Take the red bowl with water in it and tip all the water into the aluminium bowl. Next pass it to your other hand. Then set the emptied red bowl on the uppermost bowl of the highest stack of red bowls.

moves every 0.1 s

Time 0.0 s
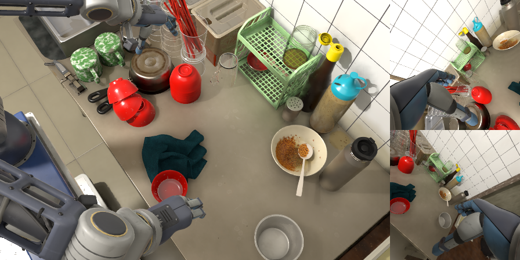C564 R491665286500600500581500559081t513490603i518589604m503590605r489590602e399610302 L479674395500600500419500441081t513510603i518411604m503411605r489410602e381610358

R499499499t500501500i500499500m500499500r500499500 L499499499t500499500i500501500m500501500r500501500
R498504503501498500500t500511501i500488501m500488500r500488500 L499504496500501500500t500489501i500512501m500512500r500512500
R497512508501495499500t500512501i500486501 L500512491499503499500t500488501i500514501r500512500
R495521514502491499500t500514500i500487500m500488500r500489500 L501522484498505499500t500486500i500513500m500512500r500511500
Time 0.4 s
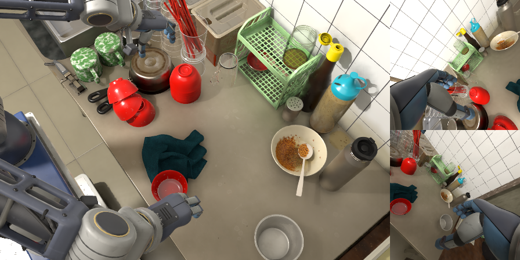C564 R490669288501600501578499563065t513500605i518576605m503579605r489579602e399610302 L480678393501600499417500444065t513500605i518424605m503421605r489421602e381610358

R493528520503488499500t500512500i500489500m500488500r500489500 L502530477497507499500t500488500i500511500m500512500r500512500
R493535524503485499500t500512500i500489500m500488500r500488500 L503536472497509499500t500487500i500512500m500512500r500512500
R493539527504483498500t500506500i500495500m500493500r500490500 L503539470497510499500t500487500i500512500m500512500r500512500
R493542527504483498500t500505500i500496500m500495500r500495500 L503542470496510498500t500488500i500512500m500512500r500512500
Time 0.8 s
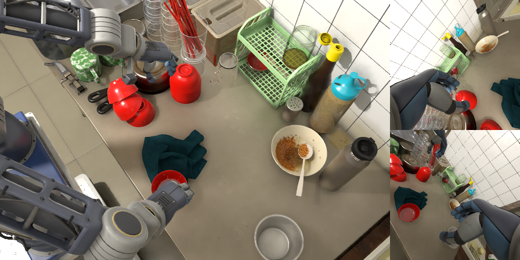C564 R488684299502600506562494578042t513512604i518566605m503567605r490566602e402609300 L481694381501600494411499455035t513484604i518438605m503436605r489435602e385610359

R492542526504483498500t500504500i500497500m500499500r500498500 L503543470496510498500t500490500i500512500m500512500r500512500
R493543524504483498500t501513498i500492499m500496499r500499500 L503543470497510499500t500491500m500512500r500512500
R494545522504483498500t500504500i500497500m500498500 L503543471497511499500t500492500i500506500m500506500r500506500
R494546519504483499500t500498500i500502500m500499500 L503545474496511498500t500497500m500505500r500505500
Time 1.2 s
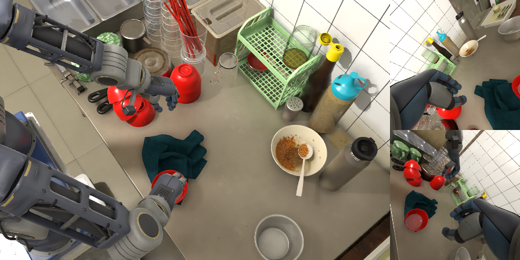C564 R485704310502599512540488591030t513520604i518561605m503564605r490565602e415609298 L483713369502599489405498470013t513474605i518449606m503448606r489447602e394612360

R494546517504482498500 L503546476496510498500m500501500
R495547515504482498500 L503548478496510499500t500494498i500505499m500503499
R496548513504483498500 L503549480496510499500t500499500i500501500m500501500
R497549510504483498500 L503549484496510498500t500495499i500503499m500502499
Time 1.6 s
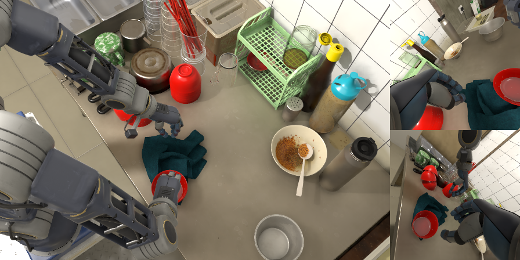C564 R484724316500598518516482597036t513515604i518564605m503564605r490565602e438614296 L485734360502599483401499484007t513471604i518452605m503450605r489450602e411619365

R497550507504482498500e561528488 L502550486496510498500t500501501i500498500m500499500
R498547505503484498500e556531487 L502547489497508499500m500499500
R498541503503486498500 L502542492498505499500
R499532501503488499500 L502533495499503499500
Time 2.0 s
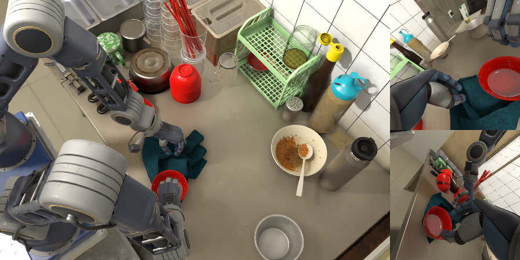C564 R483743318497597523493477597036t513515604i518564605m503564605r490565602e462626291 L486753355501598479400500494009t513472605i518450605m503450605r489450602e428631370

R499524500502491499500 L501525497
R499514499501495499500 L500514499
R499505499 L499505499
hold
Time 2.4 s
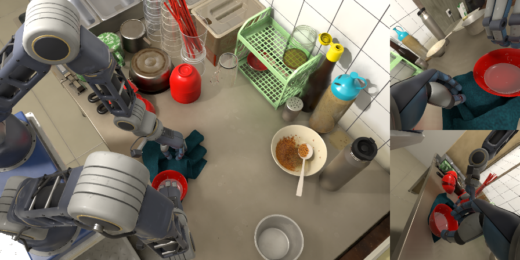C564 R483749318497597524486475596036t513515604i518564605m503564605r490565602e470632289 L487759355501598479400500495009t513472605i518450605m503450605r489450602e434637370

L499499500
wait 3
R498498500
L498498500
hold
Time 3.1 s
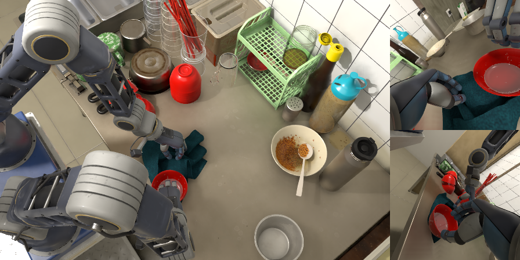C564 R483748318497597524487475596036t513515604i518564605m503564605r490565602e469632289 L486758355501598479400500495009t513472605i518450605m503450605r489450602e434637370

hold
R499500499 L500501499
R499508499503500500500 L500508499
R499518499506500501500e516522471 L499515500
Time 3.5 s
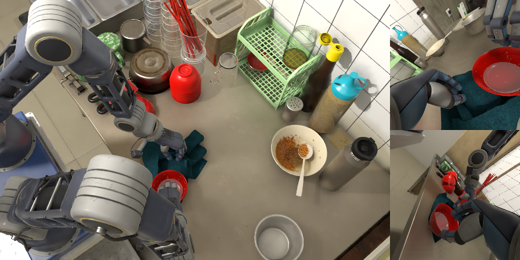C564 R483751318496596527487473595036t513515604i518564605m503564605r490565602e471634288 L486761355501598479400500495009t513472605i518450605m503450605r489450602e435638370

R499524499509500502500e516533447 L498520500
R499524498510500501500e512537440 L499521500
R500520498507500500500e508532456 L499518500
R500514499504500500500e505522474 L499512500
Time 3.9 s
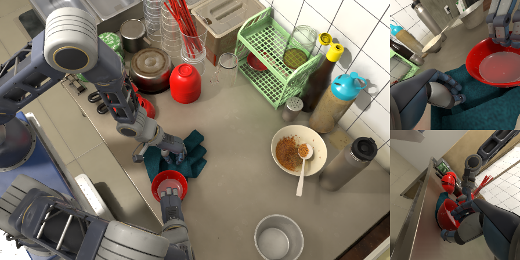C564 R483760318495592538487462592036t513515604i518564605m503564605r490565602e476647268 L486769355501598479400500495009t513472605i518450605m504450605r490450602e440645370

R499507500
Lr500499500
L498503500r500498500
hold
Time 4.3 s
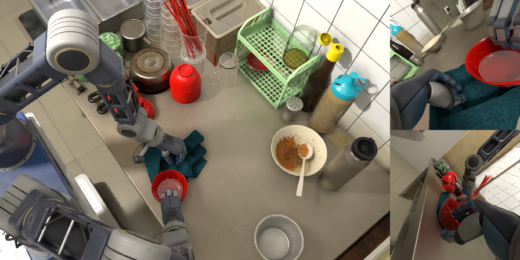C564 R483762318494592539487461591036t513515604i518564605m503564605r490565602e477650265 L487769355502598479400501495008t513472605i518450605m504451604r490451601e441646370

Rt500504500i500495500m500495500r500495500 Lt500499500m500498502r500498501
L498502499r500497502
Rt500504500i500495500m500495500r500495500 Lm499497502
Rt500503500i500495500m500495500r500494500 Lt499499499m499497502
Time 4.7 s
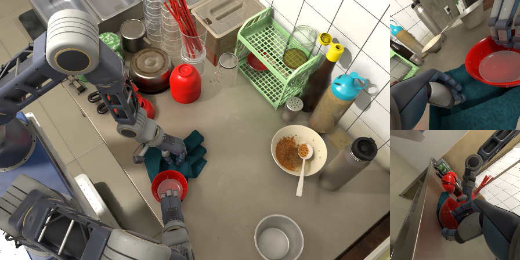C564 R483762318494592538487461591027t513519604i518559605m503559605r490559602e477650265 L487769355502598479400501495008t513471605i518450605m503451604r490450602e441645370

Rt500503500i500495500m500495500r500494500 Lr499497501
Rt500503500i500495500m500495500r500494500 Lm500496502
Rt500503500i500495500m500495500r500494500 Li500499501
Rt500504500i500495500m500495500r500494500 Lm500496503r499497502
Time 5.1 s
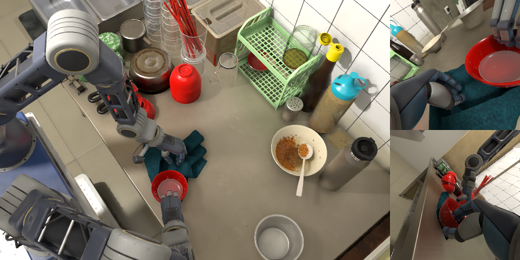C564 R483762318494592538487461591017t513522604i518552605m503552605r490552603e477650265 L487769355502598479400501495008t512471604i518450606m503451605r489450602e441645369

Rt500504500i500495500m500495500r500494500 L498502500
Rt500498500i500495500m500495500r500494500 Lm500495502r500496502
Ri500495500m500495500r500494500 Lm500495502
Ri500494500m500495500r500495499 Lt500501500
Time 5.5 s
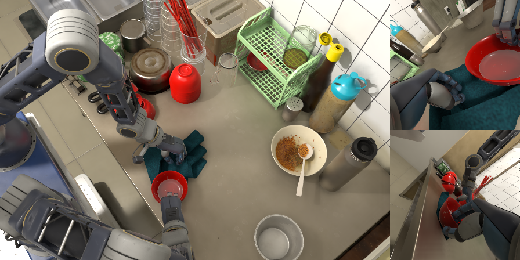C564 R483762318494592539487461591012t513522604i518547606m503546605r489545603e477650265 L487769355502598479400501495008t512471604i518450606m504451605r490450602e441645370

Ri500494500m500495500 Lt500501501
Rt500510499i500496498m500498499
Rt501521494i499491495m500496497r500497500 Lm499495503
Rt503529489i499487493m500494496r500497500 Li500500499
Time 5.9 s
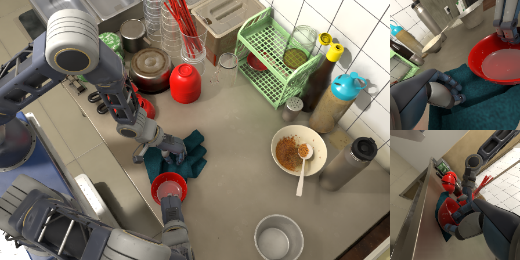C564 R483762318494592538487461591000t513530603i517542604m503541604r489542602e477650265 L487769355502598479400501495008t513471605i518450606m503451605r490450602e441645370

Rt503525488i499486492r501496498 Lm499494502
Ri500484492m501494498r502493497
R499498499t502523489i500482491r501494497 Lr499497501
R500493498m501494497r501496498
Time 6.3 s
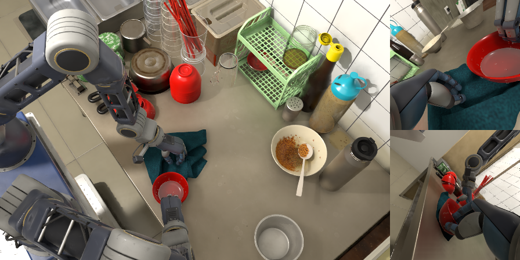C564 R483761318494592539487461591000t514532603i517542605m504539603r490540602e477650265 L487769355502598479400501495009t513471605i518450605m503450605r489449602e441645370

R502488496e492492495 Lm500494503
R506486492500502500500r501496498e488492489
R511487487500503500500e486494485
R514490483501504500500e488498484 Lt500500499
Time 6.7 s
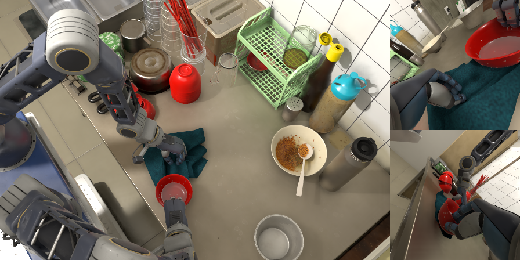C564 R487756314495592539490461592000t514531603i518541605m505539603r490540602e472647261 L487769355502598479400501495009t513471605i518450605m503450605r489449602e441645369

R515494482500505500500e491500487 Lr500497500
R513497485500505500500e495501492 Lm500495502
R509498489
R504498493500502499500 Lt499499500m500500501r500505501
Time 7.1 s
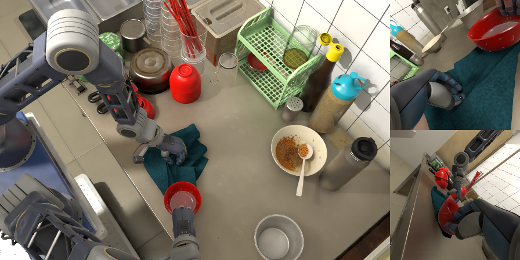C564 R492755309497592539495461592000t514531603i518541605m505539603r490540602e470647258 L487769355502598479400501495008t513471604i518450605m504450605r489449602e441645370

R501499497 Lt500494498i500503499m500502499r500506501
Lt500490497i500505498m500503499
R499499500500500500500 Lr500502500
Lt500496499
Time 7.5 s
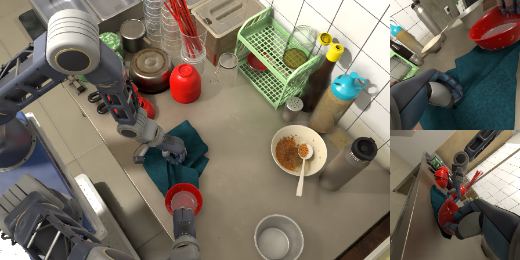C564 R492755308498592539495461592000t514531603i518541605m505539603r490540602e470647257 L487769355502598479400501495000t513463602i518454603m504453604r490455602e441646370

Lt500499500i500501500
Lt500501500
Li500500501r500500501
Lt500502501
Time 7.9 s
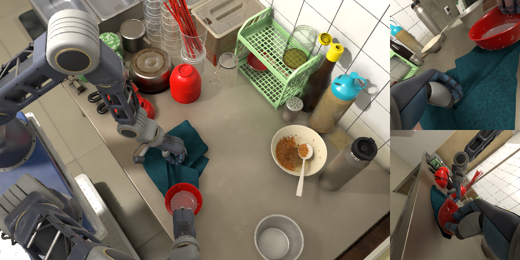C564 R492755308498592539495461592000t514531603i518541605m505539603r490540602e470647257 L487769355502598479400501495000t513464602i518453604m504453604r490456602e441646370

R499497499 Lt500503502i500499501
R500492499500501500500 Lt500503502m500499501
R502486498500502500500 Li500499500r500501500
R503481497500503500500t500523489i498483491 Lt499501500m500500501
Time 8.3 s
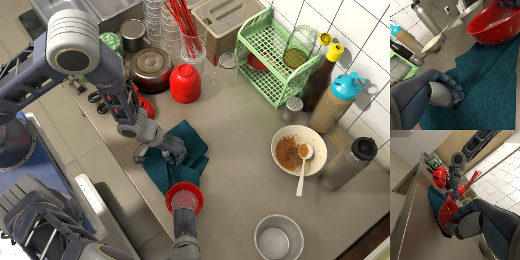C564 R493751308499592539497461592000t514531603i518541605m505539603r490540602e468645258 L487769355502598479400501495001t514467604i518452605m504453604r490457602e441645370

R502478497500504500500 Lt499501500
R502478497500504500500
R502479497500504500500 Lt499502501
R502483498
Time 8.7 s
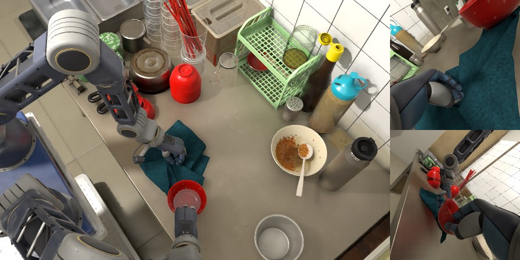C564 R494743307500592539502461592000t514531603i517541605m505539603r490541602e462638260 L487769355502598479400501495001t514466604i518452605m504454605r490459601e441646370

R501487498501502499500
hold
R500497499500501500500 Lr499499501
hold
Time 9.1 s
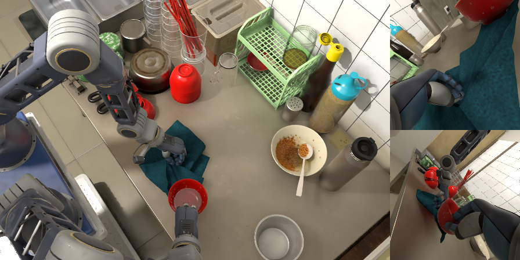C564 R495741307501592539503461592000t514531603i517541605m505539604r490541602e461636261 L487769355502598479400501495000t514466604i518452605m504454605r490459601e441646370

hold
Rt499523490r501494497
R499497499501500500500
R499493498504500500500
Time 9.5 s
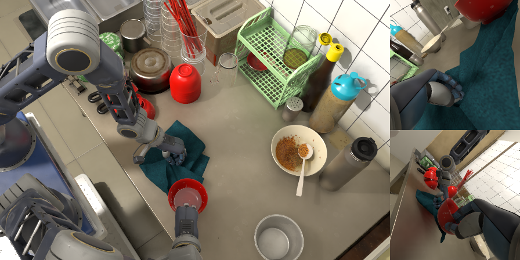C564 R495740307501592540503460591000t514531603i517541605m505539604r490541602e461636261 L487769355502598479400501495000t514466604i518452605m504454605r490460601e441646370

R499489497507500501500
R499487496508500501500
R499487496509500501500
R499488497508500501500
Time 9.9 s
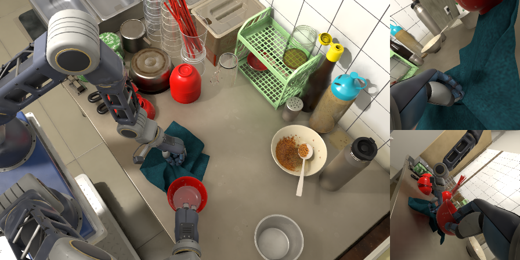C564 R494736306499586551504449586000t514531603i517542605m505540604r490541603e460637259 L487769354502598479400501495000t516465604i518452605m504454605r490460601e441646370

R499490497506501501500
hold
Lr500498501
R500498499501500500500
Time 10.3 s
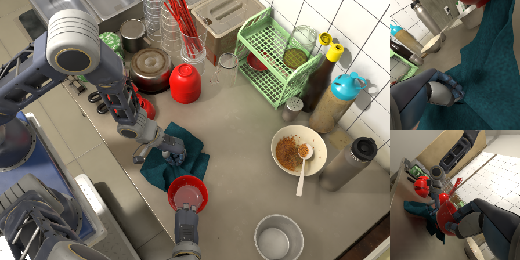C564 R494734306498584554505446584000t514531603i517542605m505540604r490541602e459637257 L487769354502598479400501495000t516465604i518452605m504454605r490460601e441646370

hold
hold
R499499498
hold
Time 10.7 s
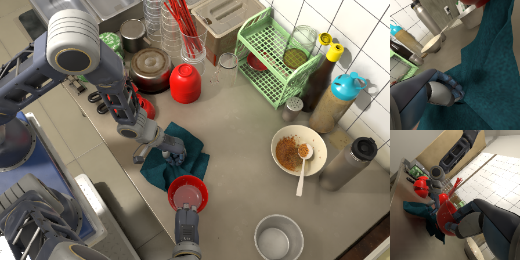C564 R494734306498584554505446584000t514531603i517542605m505540604r490541602e460637257 L487769354502598479400500495000t516465604i518452605m504454605r490460601e441646370

hold
hold
R501498500499505500500
R503498501499510500500
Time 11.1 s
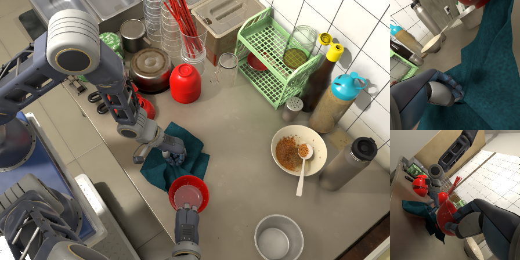C564 R495734306500584554509447584000t514531603i517542605m505540604r490541602e459637257 L487769354502598479400500495000t516465604i518452605m504454605r490460601e441646370

R504497503499514500500
R506497504498517500500
R506498505498518500500
R506498505498518500500t499522489i498482490m499494496r501493496
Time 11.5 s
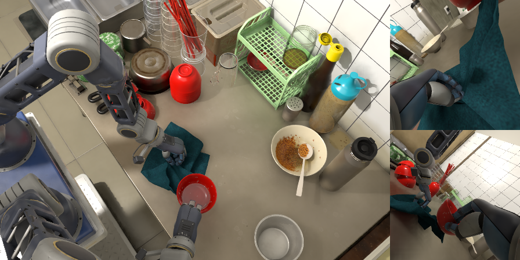C564 R498734308512586550529449581000t514531603i517542605m505540604r490541602e455634258 L487769355502598479400500495000t515466604i518452605m504454605r490460601e441646370

R506498505498518500500
R506498506498517500500
R505499505498515500500i498483491m502497498
R504498504498512500500
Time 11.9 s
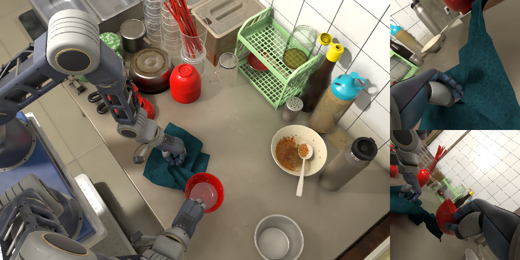C564 R501734311522587544548451573000t514531603i518541605m503540604r490541602e453631260 L487769355502598479400500495000t515465604i518452605m504454605r490460601e441646370

R502498502
Rm500495497
hold
hold
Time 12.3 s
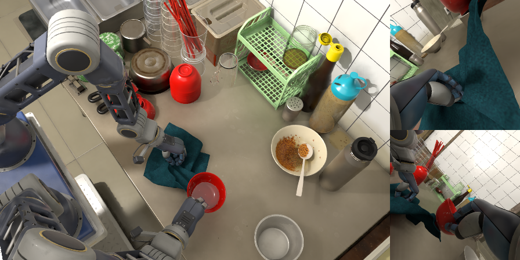C564 R502734311523588542550452572000t514531603i517541605m503539603r490541602e452630261 L487769355502598479400501495000t515465604i518452605m504454605r490460601e441646370

R499499497500496498500
R499499496501491497500m501496498
R499499495501486496500
R499499494501484496500
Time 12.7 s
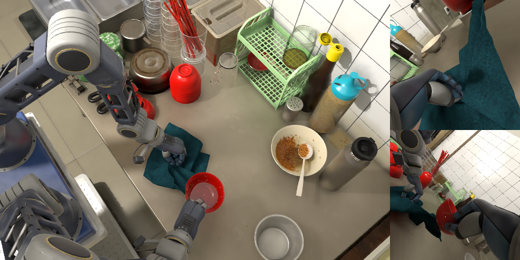C564 R501734310520586546537449578000t514531603i517541605m503539604r490541602e454632259 L487769355502598479400501495000t515465604i518452605m504454605r490460601e441646370

R499500494501483496500
R499500494501483496500
R499500494501483496500
R499500494501483496500
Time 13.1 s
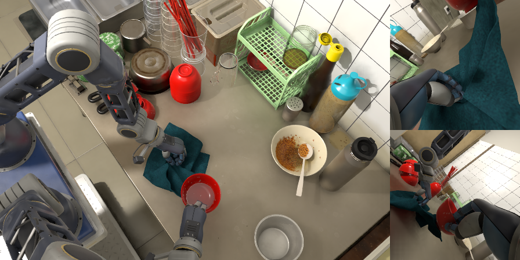C564 R501734308513585552514447583000t514531603i517541605m503539604r490540602e458636257 L487769355502598479400501495000t515465604i518452605m504454605r490460601e441646370

R499500494501483496500t498523490
R500499494501482496500
R501499493501482497500
R501499493501483497500
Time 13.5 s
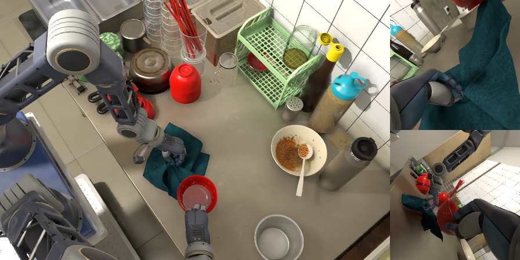C564 R501735306503583555490445583000t514531604i517541605m503539604r490540602e463640257 L487769354502598479400501495000t515465604i518452605m504454605r490460601e441646370

R501499493501483496500
R501499494501484496500
R500498493501489498500
R499498492500494499500t497523489i498482490r501496498
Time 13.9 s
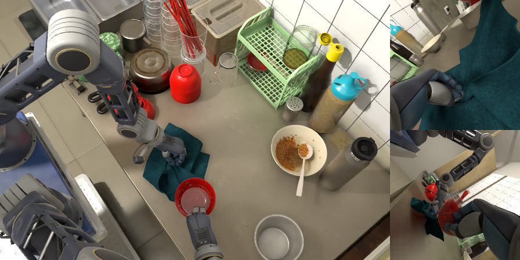C564 R502735303496582556472445579000t514531604i517542605m503539603r490539601e467644257 L487769354502598479400501495000t515465603i518452605m504454605r490460601e441646370

R498498494
hold
hold
hold
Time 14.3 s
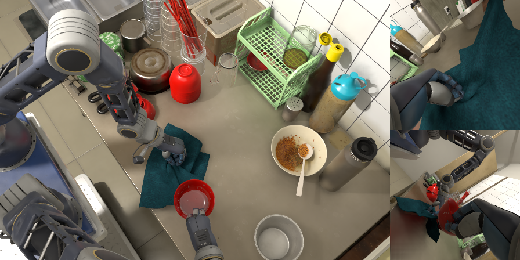C564 R502735303496583556471445579000t514531604i518541605m503539603r491539601e467645257 L487769354502598479400501495000t515465603i518452605m504454605r490460601e441646370

hold
hold
Rm501496497r500497498
hold
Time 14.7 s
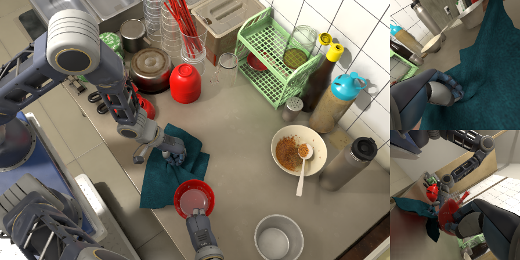C564 R502735303496583556471445579000t514531604i518541605m503539603r490539601e467645257 L487769354502598479400501495000t515465603i518452605m504454605r490460601e441646370

hold
hold
R501496497500497500500
R502494496500493499500
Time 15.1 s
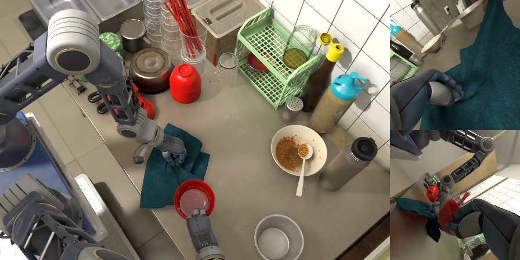C564 R502734302494583556469445578000t514531604i518541605m503539603r490539601e467645257 L487769354502598479400501495000t515465603i518452605m504454605r490460601e441646370

R504492496501490498500
R504491496501488498500
R504492496500489499500r500498499
R503493497500492499500
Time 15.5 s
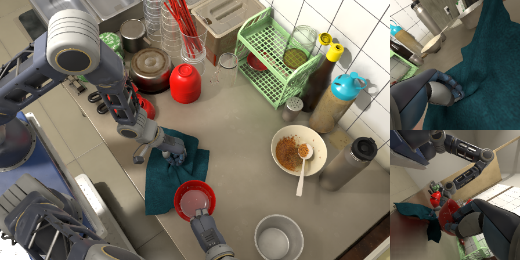C564 R504732301488582556456445572000t513531604i518541605m503539603r490539601e470646258 L487769354502598479400501495000t515465604i518452605m504454605r490459601e441646370

hold
R500497498500498500500
R499498498
hold
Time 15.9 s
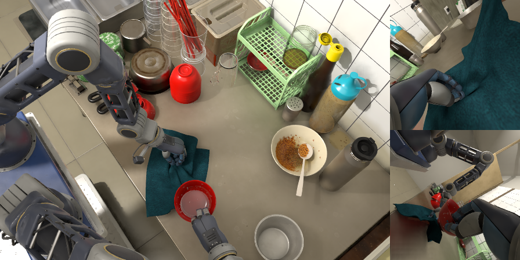C564 R504732301487582556454445570000t513531604i518541605m503539603r490539601e471647259 L487769354502598479400501495000t514465604i518452605m504454605r490459601e441646370

hold
hold
L498504502
L498506502
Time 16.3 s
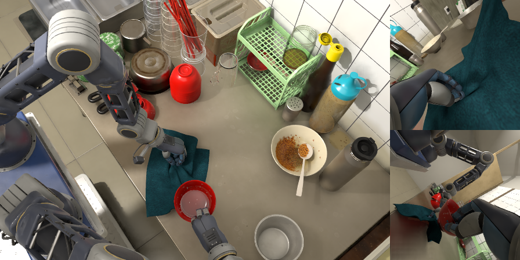C564 R504731301487582556454445570000t513531604i518541605m503539603r490539601e471647259 L487770354502598479400501495000t514465604i518452605m504455604r490460601e442646370

L497506502i500500501
Rt496523489i498481489r501499500
R499495497499501500500
R499493496499502500500
